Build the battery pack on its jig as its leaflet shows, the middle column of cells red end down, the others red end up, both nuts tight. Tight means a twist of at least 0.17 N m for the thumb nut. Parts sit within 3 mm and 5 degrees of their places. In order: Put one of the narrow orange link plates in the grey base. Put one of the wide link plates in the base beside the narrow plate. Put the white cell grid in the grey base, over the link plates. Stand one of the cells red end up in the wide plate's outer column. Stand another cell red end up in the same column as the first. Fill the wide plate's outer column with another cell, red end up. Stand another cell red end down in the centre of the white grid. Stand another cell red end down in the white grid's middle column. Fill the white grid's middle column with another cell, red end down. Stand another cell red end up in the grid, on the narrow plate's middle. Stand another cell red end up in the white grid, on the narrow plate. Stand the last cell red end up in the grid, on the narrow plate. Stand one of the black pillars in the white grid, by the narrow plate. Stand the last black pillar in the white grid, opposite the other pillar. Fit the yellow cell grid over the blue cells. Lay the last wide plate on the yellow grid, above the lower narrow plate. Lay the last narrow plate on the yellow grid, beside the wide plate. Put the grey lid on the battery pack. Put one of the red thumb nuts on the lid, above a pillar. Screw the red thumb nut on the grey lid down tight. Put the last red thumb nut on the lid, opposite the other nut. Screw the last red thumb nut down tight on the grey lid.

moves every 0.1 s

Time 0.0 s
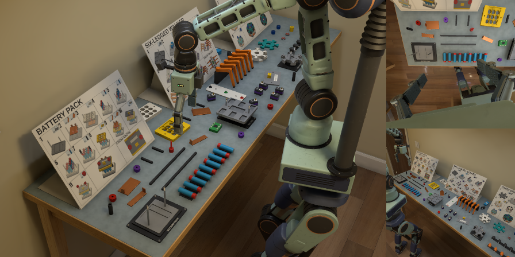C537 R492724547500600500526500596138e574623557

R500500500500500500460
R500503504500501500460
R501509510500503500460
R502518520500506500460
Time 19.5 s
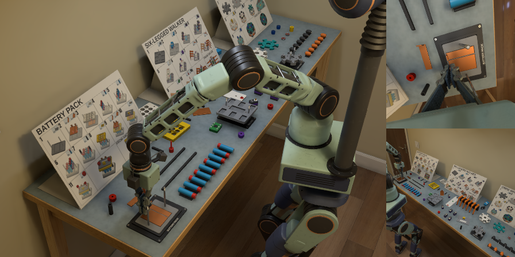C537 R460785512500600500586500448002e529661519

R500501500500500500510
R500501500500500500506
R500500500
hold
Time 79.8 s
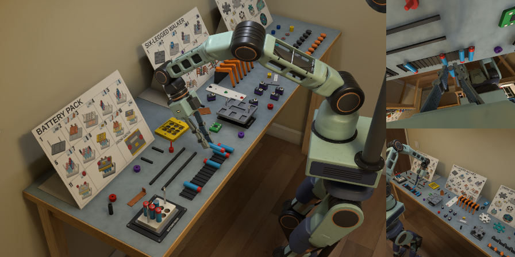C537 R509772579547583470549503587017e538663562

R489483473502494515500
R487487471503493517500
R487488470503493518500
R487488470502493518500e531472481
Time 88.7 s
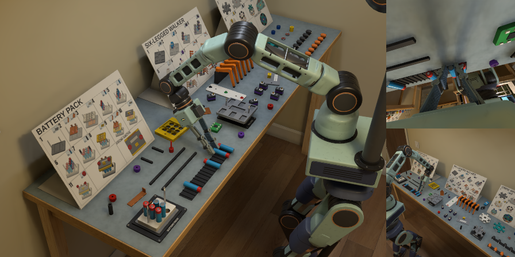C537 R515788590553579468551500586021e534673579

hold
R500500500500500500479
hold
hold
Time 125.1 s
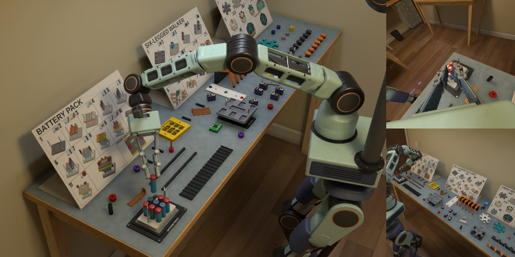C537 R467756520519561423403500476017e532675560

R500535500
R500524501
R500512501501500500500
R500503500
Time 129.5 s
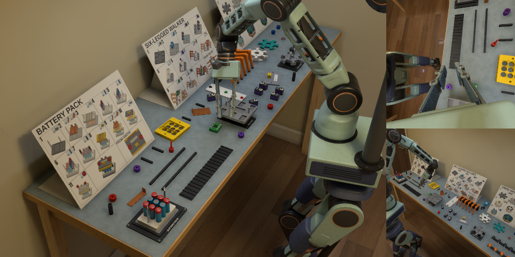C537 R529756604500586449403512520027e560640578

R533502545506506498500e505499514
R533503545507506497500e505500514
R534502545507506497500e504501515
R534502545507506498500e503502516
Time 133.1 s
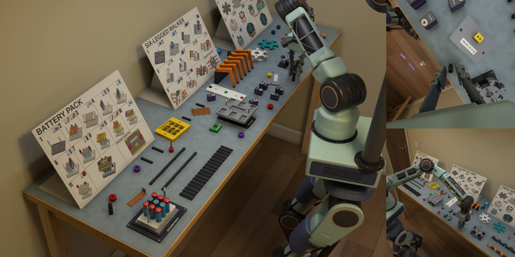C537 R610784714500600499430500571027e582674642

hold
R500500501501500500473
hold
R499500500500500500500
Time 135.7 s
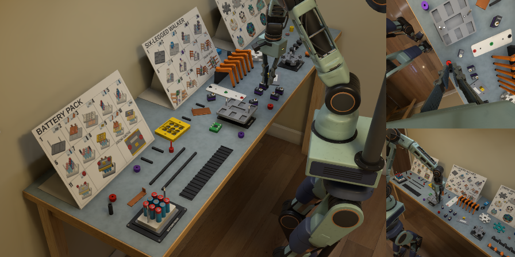C537 R570756656500600501425499566012e569635583

R467494455e510489464
R468495455499498500500e510491467
R469497454e510493469
R468499454499499500500e510495471
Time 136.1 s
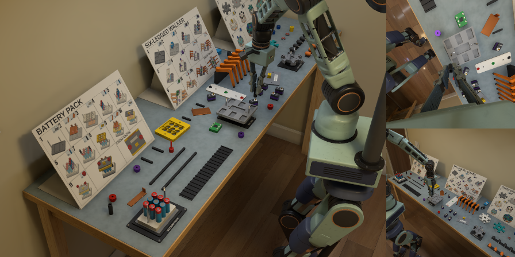C537 R556754636500600501423499564012e574631567

R469499456499498500500e509497474
R468499455e508498475
R468499454499498501500e507499476
R468498454e506500476
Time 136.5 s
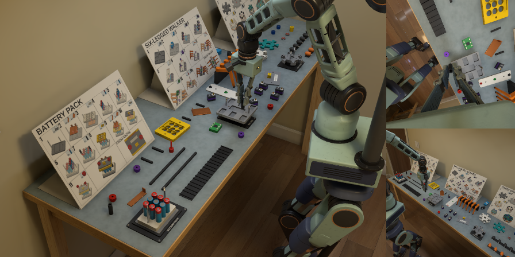C537 R542753616500600501422500562012e577630555

R468498455499498500500e504502478
R469499456499498500500e502504479
R469499455e500505478
R468499454499498501500e499506478
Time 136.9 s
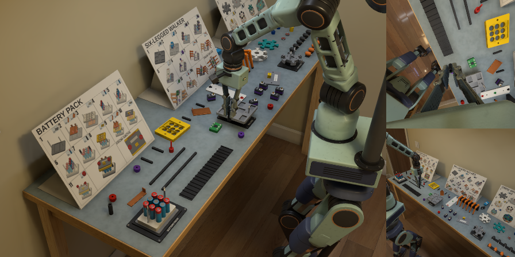C537 R529753596500600501420500560012e578631544

R468499455e498507479
R469499456499498500500e497509480
R469498455e496510480
R468498455499498501500e495511480
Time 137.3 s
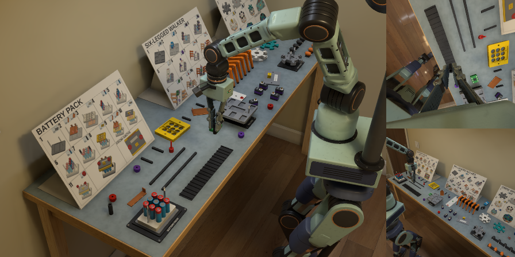C537 R515752576501600500419500558012e577636535

R468499455500498501500e493512480
R468499455e492514481
R469499455499498500500e491515482
R469499456e490516483
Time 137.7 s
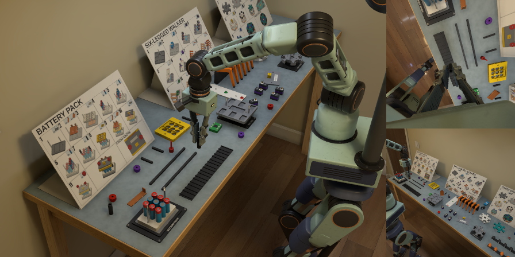C537 R501752556501600501417500556012e573642526

R469499456499498501500e489517484
R468499455500498501500e489518485
R468499454500498501500e487520486
R468499455e485522487
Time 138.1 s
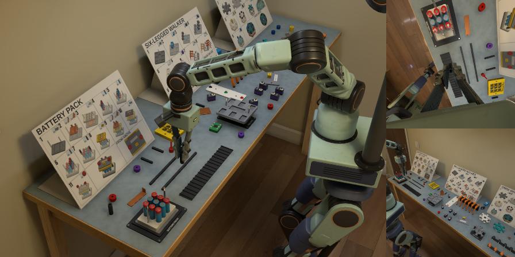C537 R487751536501600501416500554012e568651518

R470501458499498501500e484522490
R475506465e485521492
R481512473
R489514485
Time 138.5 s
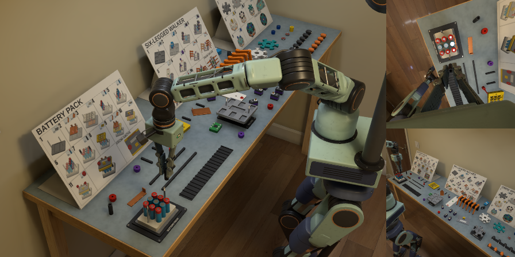C537 R477754521501600501415500552012e561661514

R495511494
R498506499
R500502500500499500500
hold
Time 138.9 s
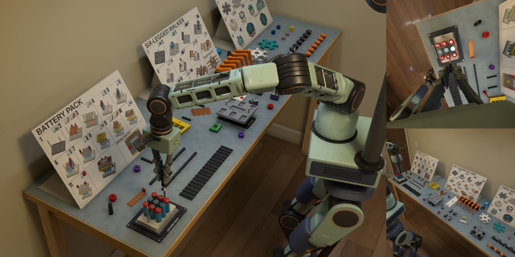C537 R475757519500600500414500552012e559662514

hold
R501501500
R501503500
R501505499500500501500
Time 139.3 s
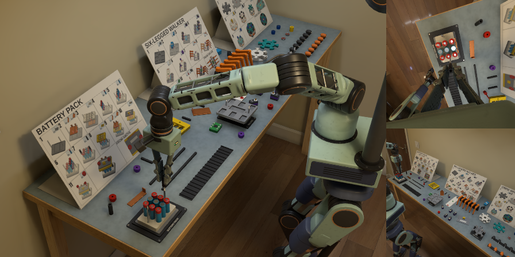C537 R475758519500600500414500551012e560662514

R501506500501500501500
R501505500
R500504500
R500503500
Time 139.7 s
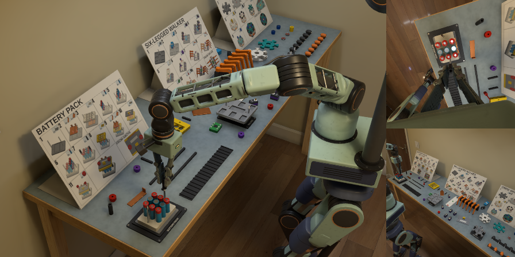C537 R476760519499600501414499551012e560663513

hold
hold
R500507500
R500516500
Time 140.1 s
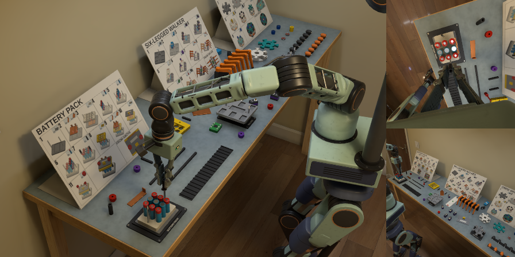C537 R476762519499600501414499551012e560663513

R499526500e495512495
R500531500e494515494
R500529500e494513496
R500522500e495509498
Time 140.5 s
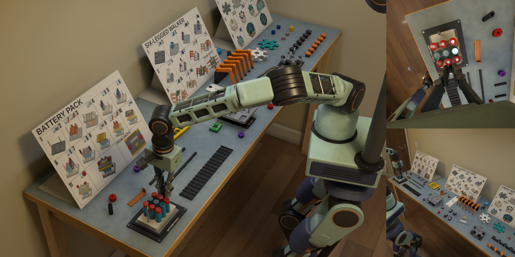C537 R476774519499600501414499551012e557669511

R499513500e497506499
R500507500e499503499
hold
hold
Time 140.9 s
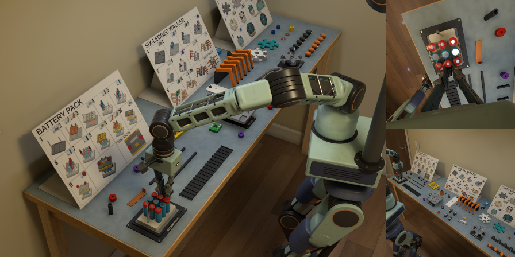C537 R476777519499600501414499551012e556671510

hold
R500500500500500500510
hold
hold
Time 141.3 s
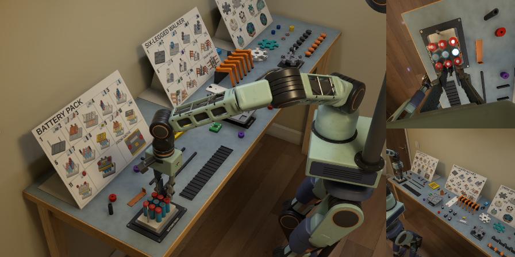C537 R476777519499600501414499551022e556671510

hold
R500499500
R500493500
R500485500
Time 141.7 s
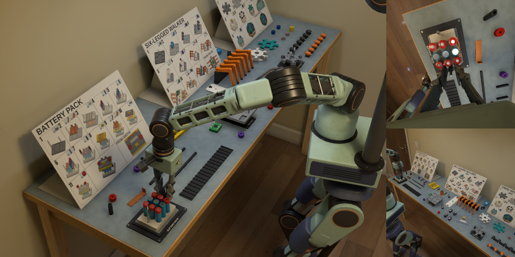C537 R476775519499600501414499551023e556670511

R500471500
R500461500
R500459500e509485504
R500467500e507490502
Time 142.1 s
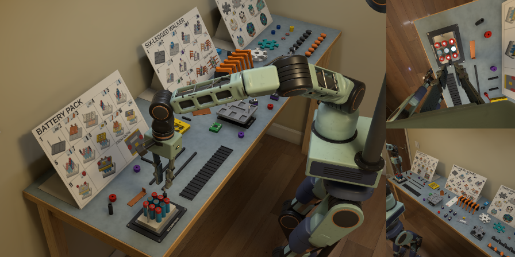C537 R476759519499600501414498551023e560663513

R500480500
R500490500
hold
R500499500
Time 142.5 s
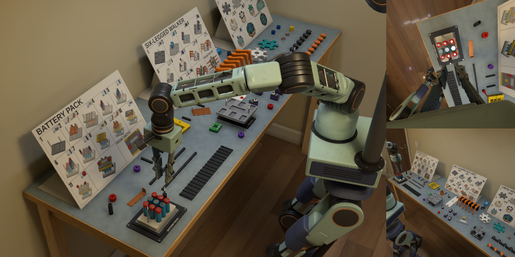C537 R476755519499600501414499551023e561661513

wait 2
B503502500
B511508500
B521517500
B530524500
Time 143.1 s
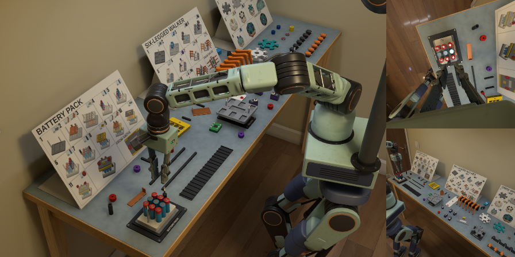C537 R471755517499600501414498551023e556661511

B536528500
B537529500
B535528500
B529523500
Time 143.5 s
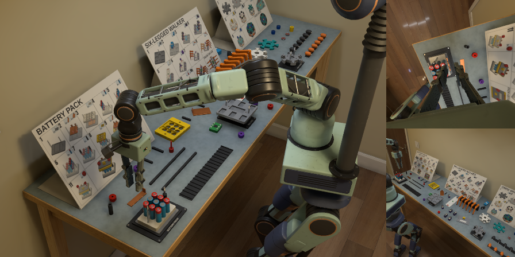C537 R452755509499600501414499551023e537661503

B520515500
B509507499
hold
hold
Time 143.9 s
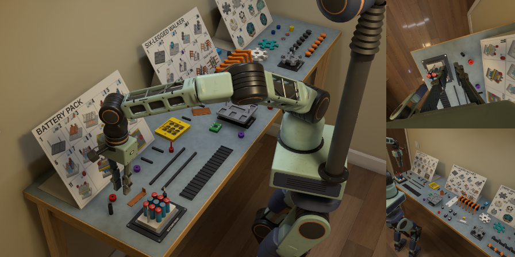C537 R445755507499600501414499552023e531661501

hold
hold
hold
R497503501500498500505
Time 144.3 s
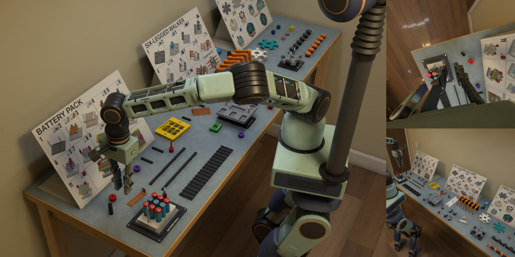C537 R446755507499600501414499551023e531661501

R494507503500494500500
R489513507500489500500
R484517508499485499500
R481520510499483499500
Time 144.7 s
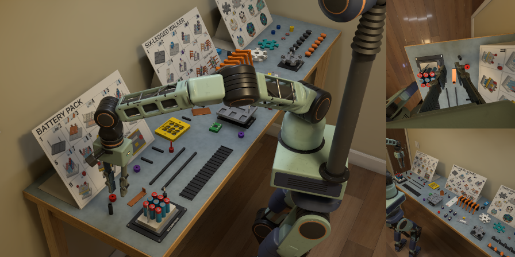C537 R440761509500600500406500535028e526665504

R481522511500482500500
R483522509500484500500
R485521507499486500500
R490518505499490500500e490513504
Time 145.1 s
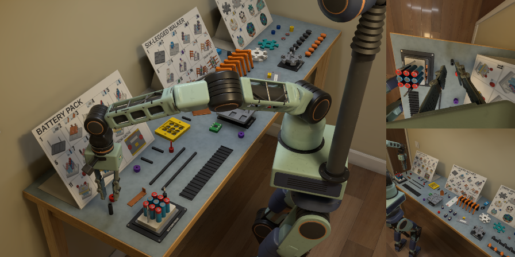C537 R433771513501600500401501513028e517672509

R495512503500495501500
R498505501
hold
hold
